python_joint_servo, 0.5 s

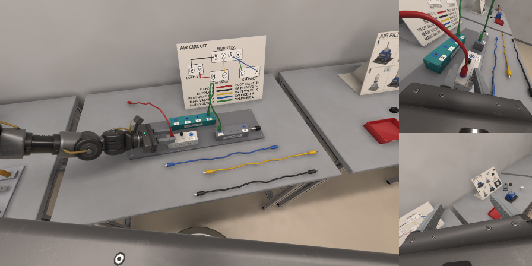R joints 28 139 -40 144 0 -37 -46, 422 -534 503, 93 -29 -21, -30 -95 -6, 110. L joints 62 53 -111 106 14 1 -120, 516 158 73, 46 -80 -38, -87 -50 0, 35. Torso joints 790. Base. Head 5 54. Camera 122 6 656, 58 5 -81, 8 -100 0
right.servo_j([0.485, 2.421, -0.705, 2.507, -0.004, -0.654, -0.810])
right.gripper.move(0.110)
left.servo_j([1.085, 0.919, -1.942, 1.845, 0.238, 0.020, -2.088])
left.gripper.move(0.035)
torso.move(0.790)
base.move(0.000, 0.000, 0.000)
head.move(0.081, 0.949)

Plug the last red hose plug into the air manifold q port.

right.servo_j([0.486, 2.421, -0.706, 2.508, -0.003, -0.654, -0.810])
left.servo_j([1.158, 1.050, -1.935, 1.977, 0.168, 0.025, -2.075])
